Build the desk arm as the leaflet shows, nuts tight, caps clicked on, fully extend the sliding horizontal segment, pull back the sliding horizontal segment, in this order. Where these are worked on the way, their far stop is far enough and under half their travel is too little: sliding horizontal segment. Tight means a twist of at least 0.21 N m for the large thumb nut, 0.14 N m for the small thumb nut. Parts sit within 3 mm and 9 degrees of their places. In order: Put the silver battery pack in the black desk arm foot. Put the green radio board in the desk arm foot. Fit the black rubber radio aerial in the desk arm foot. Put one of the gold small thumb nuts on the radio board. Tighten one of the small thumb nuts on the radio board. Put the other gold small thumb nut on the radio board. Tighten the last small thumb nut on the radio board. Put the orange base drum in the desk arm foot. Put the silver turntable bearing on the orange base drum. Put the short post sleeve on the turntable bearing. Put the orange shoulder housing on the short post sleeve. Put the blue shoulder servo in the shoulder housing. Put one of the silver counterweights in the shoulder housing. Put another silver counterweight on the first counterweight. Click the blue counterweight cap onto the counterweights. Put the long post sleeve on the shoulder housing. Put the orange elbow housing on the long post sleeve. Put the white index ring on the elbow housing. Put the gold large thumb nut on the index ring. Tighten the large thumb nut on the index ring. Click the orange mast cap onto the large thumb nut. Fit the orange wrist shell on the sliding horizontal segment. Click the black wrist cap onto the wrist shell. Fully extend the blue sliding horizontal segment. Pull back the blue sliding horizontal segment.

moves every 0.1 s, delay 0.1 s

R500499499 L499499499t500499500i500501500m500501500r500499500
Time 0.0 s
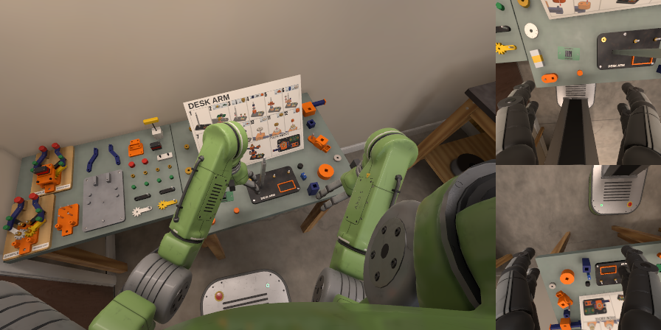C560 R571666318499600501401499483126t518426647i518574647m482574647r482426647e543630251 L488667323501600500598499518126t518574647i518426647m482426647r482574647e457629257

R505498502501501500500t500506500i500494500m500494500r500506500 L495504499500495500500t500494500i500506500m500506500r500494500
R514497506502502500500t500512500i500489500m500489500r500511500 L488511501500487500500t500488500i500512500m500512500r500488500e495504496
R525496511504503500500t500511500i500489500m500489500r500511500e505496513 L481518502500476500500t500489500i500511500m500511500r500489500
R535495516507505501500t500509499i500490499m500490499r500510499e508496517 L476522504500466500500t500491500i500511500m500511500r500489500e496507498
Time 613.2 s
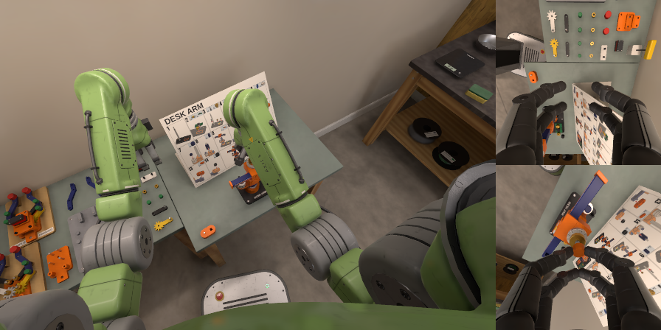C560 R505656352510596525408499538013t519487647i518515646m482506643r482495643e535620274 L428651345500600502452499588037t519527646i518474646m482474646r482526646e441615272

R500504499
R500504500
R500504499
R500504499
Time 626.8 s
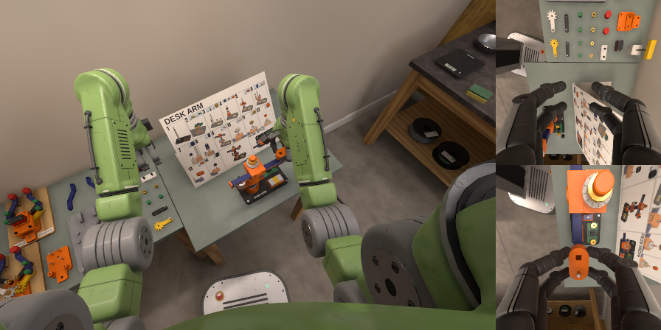C560 R528663355501600502452499587020t519483646i518519646m482519646r482482646e541626282 L427651345500600502452499588037t519527646i518474646m482474646r482526646e441615272

Ri501478491m501478491r501522491
Ri501478491m501478491r501522491
Ri501478491m501478491r501522491
Ri501478491m501478491r501522491
Ri501478491m501478491r501522491
Ri501478491m501478491r501522491
Ri501478491m501478491r501522491
R500501498i501478491m501478491r501522491
R500504498500500501500i501478491m501478491r501522491
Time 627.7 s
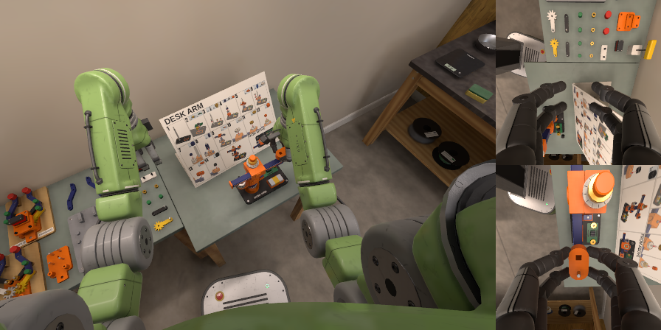C560 R528663355501600502451499587020t519483646i518519646m482519646r482482646e541626282 L427651345500600502452499588037t519527646i518474646m482474646r482526646e441615272

R499505498i501478491m501478491r501522491
R499505498i501478491m501478491r501522491
R500505499i501478491m501478491r501522491e500500499
R500506499i501479491m501478491r501522491e500500499
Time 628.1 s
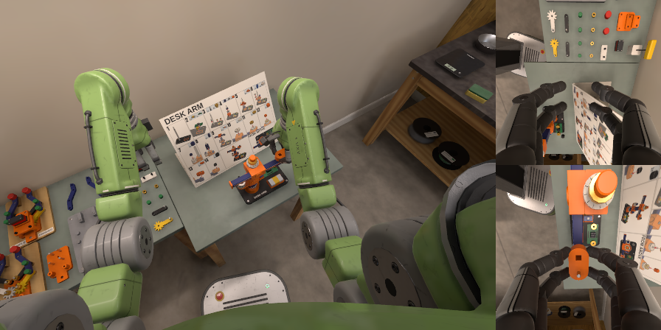C560 R528665355500600502451498587020t519483646i518519646m482519646r482482646e541627282 L427652345500600502452499588037t519527646i518474646m482474646r482526646e441616273

R500507499i501478491m501478491r501522491e500502499
R500507499i501478490m501478491r501522490e500504500
R500504500i501478490m501478491r501522490e500502499
R500504499i501478491m501478491r501522491
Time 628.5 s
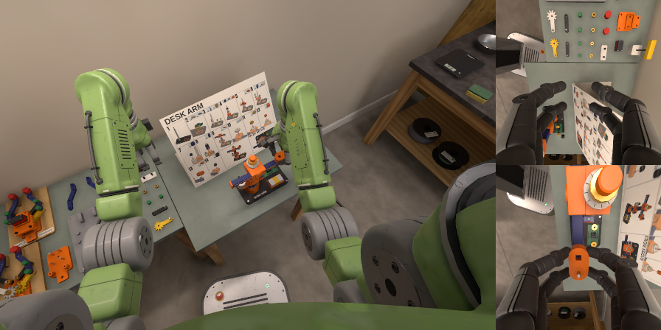C560 R528668355500600502451498587020t519483646i518518646m482519646r482482646e541627281 L427651345500600502452499588037t519527646i518474646m482474646r482526646e441615272

R500505499i501478491m502478491r501522491
Ri501478490m502477490r501523490
R500504499500500500500i502478490m502477490r502523490
Ri502478490m502477490r502523490
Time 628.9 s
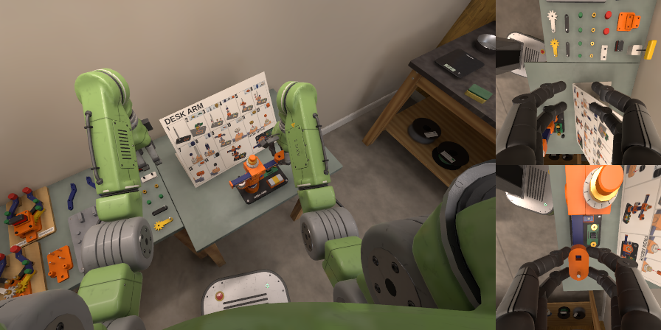C560 R528668355500600502451498587019t519483646i518518646m482519646r482482646e541628282 L427651345500600502452498588037t519527646i518474646m482474646r482526646e441616273

Rt499516494i502478491m502477491r502523490
Rt499512495i501483493m501482493r501518493
R500501498t500504498i500494498m500494498r500506498
R500499497t500499500i500501500m500501500r500499500
R500499497t500499500i500501500m500501500r500499500
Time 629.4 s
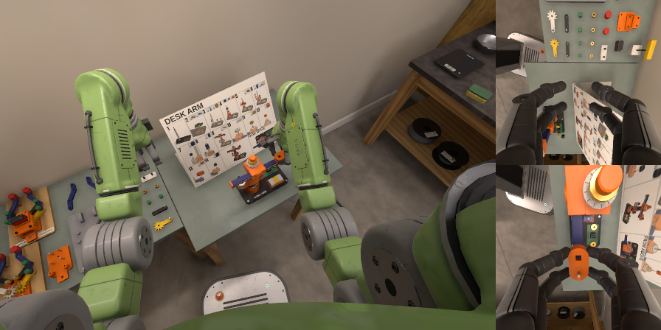C560 R528668355500600502451498587022t519482646i518520646m482520646r482481646e541628282 L427652345500600502452499588037t519527646i518474646m482474646r482526646e441616273

Rt500498500i500501500m500501500r500498500
R500498498t500498500i500501500m500501500r500498500
R501496498t500494500i500505500m500505500r500494500
R503488500t500490500i500511500m500510500r500491500
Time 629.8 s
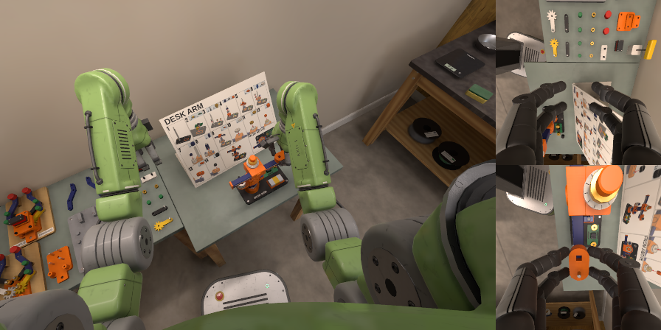C560 R528667354500600502451498587028t519478646i518522646m482523647r482477646e541627281 L428651345500600502452499588037t519527646i518474646m482474646r482526646e441615272

R508481503i500509500m500509500
R522481511501500499500i500504500m500504500
R535489519501501498500
R539506526501503497500e508494521
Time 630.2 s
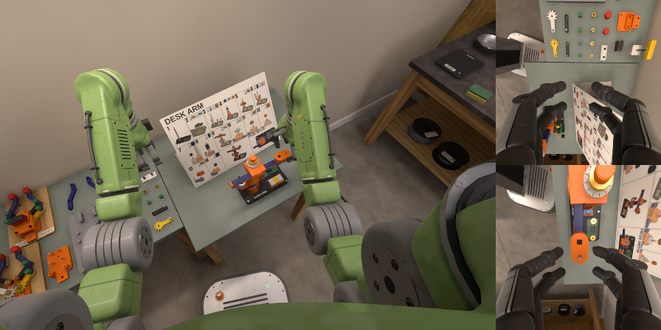C560 R536661359501600503451498587044t519470646i518530646m482531647r482470646e543623285 L428651345500600502452499588037t519527646i518474646m482474646r482526646e442615273

R535524529501504496500e507501519
R521540528502504496500
R506548525503504496500
R495552521503504495500
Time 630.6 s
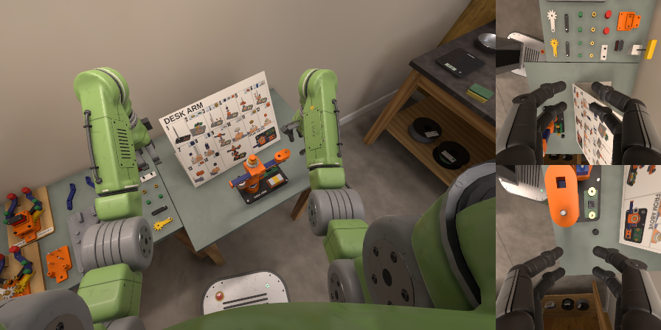C560 R545674370506600503456500590044t519470646i518530646m482530647r482470646e544625293 L427651345500600502452499588037t519527646i518474646m482474646r482526646e441615272

R492553519503503495500
R492553517504503496500
R492550516504503497500
R493542513
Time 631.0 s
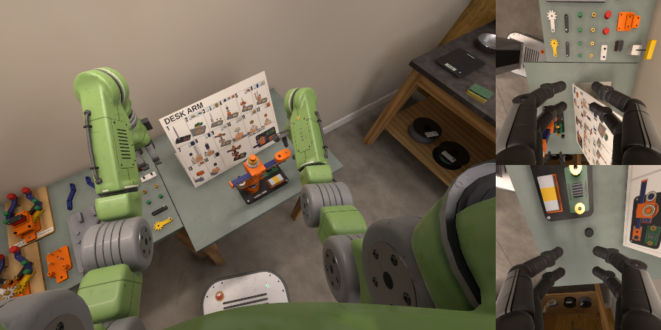C560 R543696378513599505461500592044t519470646i518530646m482530647r482470646e542629299 L428651345500600502452498588037t519527646i518474646m482474646r482526646e441615272

R494530510503501499500
R496516504
hold
R499500498
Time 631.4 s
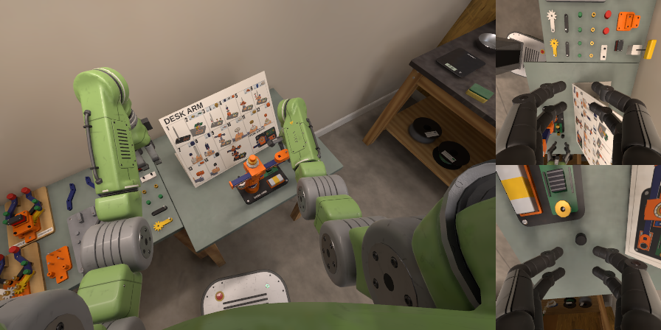C560 R541704381514599507462499592044t519470646i518530646m482530647r482470646e541629301 L428651345500600502452499588037t519527646i518474646m482474646r482526646e441615272

hold
hold
hold
hold
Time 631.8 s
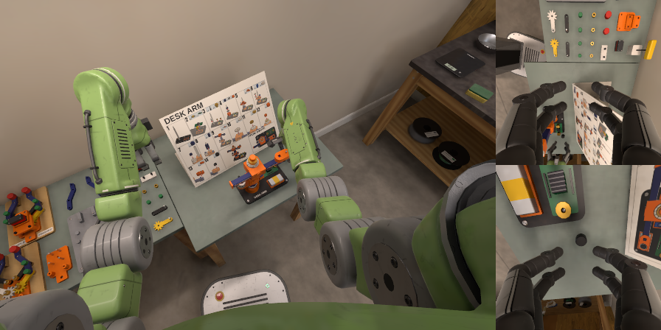C560 R541704381514599507462498592044t519470646i518530646m482530647r482470646e541629302 L428651345500600502452499588037t519527646i518474646m482474646r482526646e441615272

R498510502
R496520503
R497524502
R498520501
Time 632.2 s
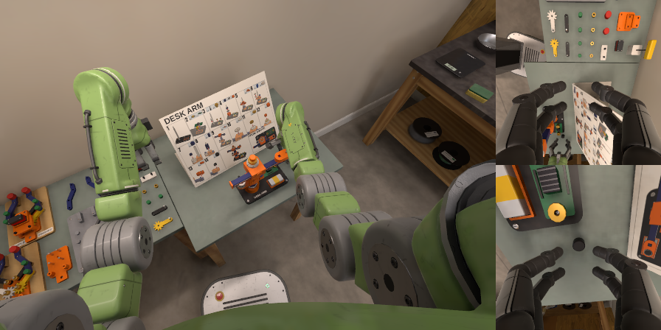C560 R540711382514599507462499592044t519470646i518530646m482530647r482470646e540629305 L428651345500600502452499588037t519527646i518474646m482474646r482526646e441615272

R499512499
hold
Ri500501501
hold
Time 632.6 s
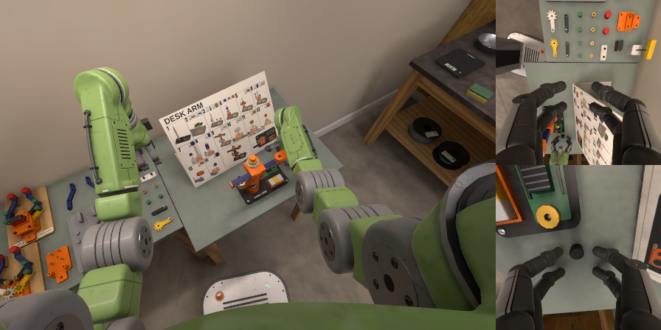C560 R540714382514599507462498592044t519470646i518530646m482530647r482470646e540628305 L428651345500600502452499588037t519527646i518474646m482474646r482526646e441615272

hold
hold
hold
R501500499t500505500i500495500m500494500r500505500
Rt500510500i500489500m500489500r500510500
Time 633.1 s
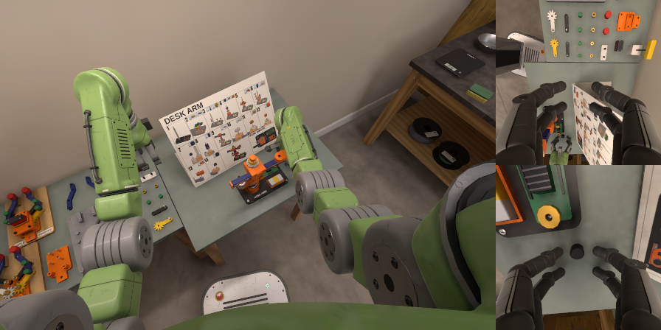C560 R540714382513599508462498592042t519471646i518529647m482529647r482471646e540628305 L428651345500600502452499588037t519527646i518474646m482474646r482526646e441615272

R502500499t500511500i500488500m500488500r500511500
Rt500511500i500488500m500488500r500511500
Rt500502500i500498500m500498500r500502500
Rt500504499i500492498m500493498r500507498
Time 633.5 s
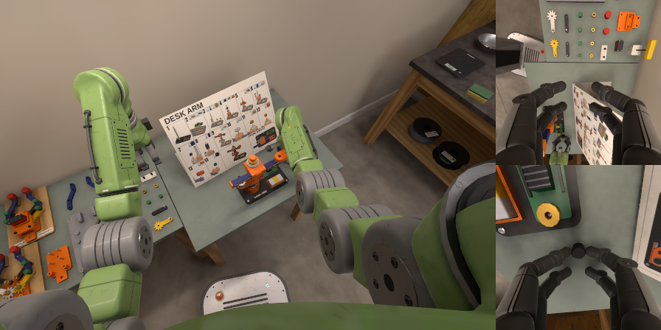C560 R540714383513599508462498592020t519483646i518519647m482517647r482482646e540628306 L428651345500600502452499588037t519527646i518474646m482474646r482526646e441615272

Rt500509496i500485494m500486494r500513495
Rt500515494i500477491m500479491r500521492
Ri500480492r500516493
R500499499500500500500t500515494m500490496r500510496
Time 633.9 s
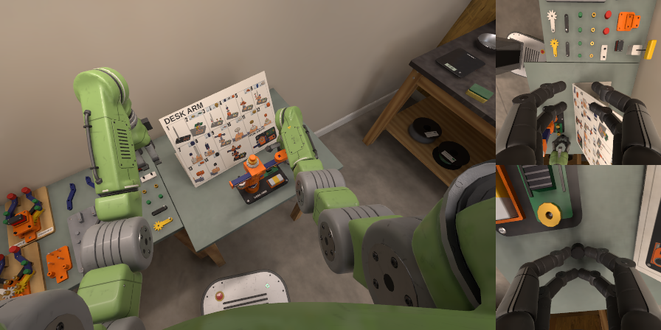C560 R541714382514599507461498592015t519484646i518515646m482505642r482494642e540628306 L428651345500600502452499588037t519527646i518474646m482474646r482526646e441615272

R500497499
R500487499
R500474498
R499461496500498500500 L500499498
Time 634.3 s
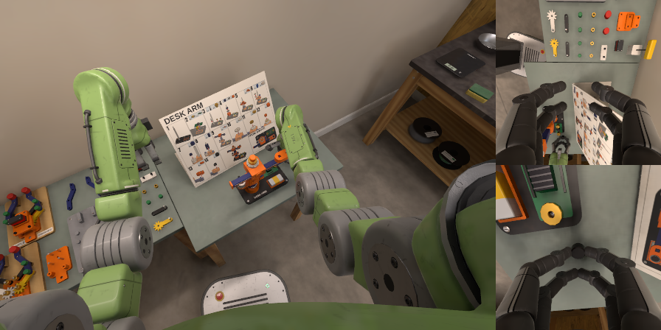C560 R540709382513599507461498592015t519485646i518516646m482505642r482493643e541629303 L428651345500600502452499588037t519527646i518474646m482474646r482526646e441615272

R498452493500496500500
R497444490500494500500
R498441488499493499500
R498440488499492499500
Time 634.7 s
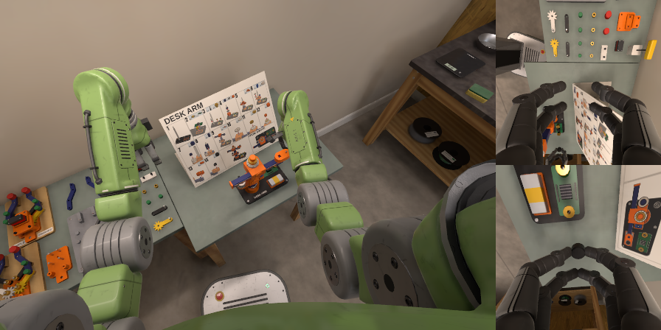C560 R540688379513599509454498589015t519485646i518516646m482505642r482493643e541629297 L427651345500600502452499588037t519527646i518474646m482474646r482526646e441615272

R497440488499492500500
R495440486498492500500
R494442482498492500500
R491455471499493499500
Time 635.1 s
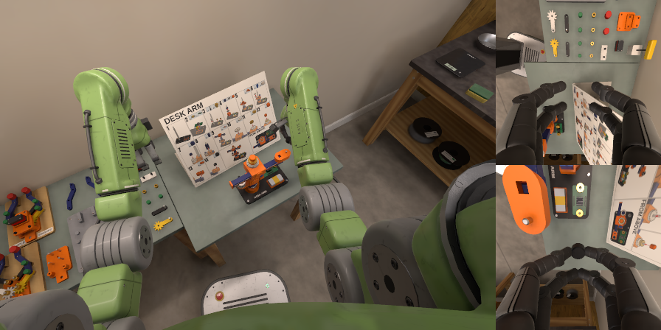C560 R538664374512599510444498583015t519485646i518516646m482505642r482493643e541623294 L427651345500600502452499588037t519527646i518474646m482474646r482526646e441615272

R488471462499494499500
R489490464498496500500
R492503474
R496507487499499500500
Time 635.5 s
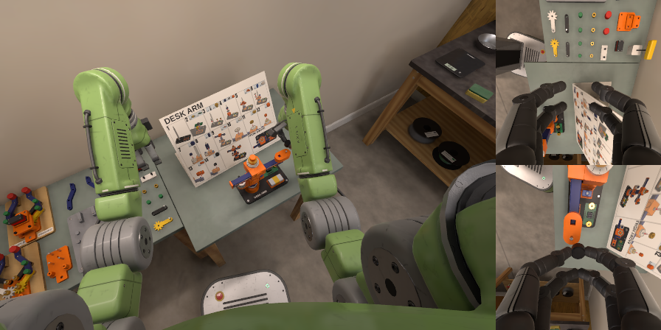C560 R534657361511599511439498580015t519485646i518516646m482505642r482493643e540623284 L428651345500600502452499588037t519527646i518474646m482474646r482526646e441615273

Rt500512496i500483493m500493497r500507497
R500500499499500500500t500507498i500489497m500499500r500501500
Rt500506498i500492497m500502500r500499500
Rm500501500r500499500
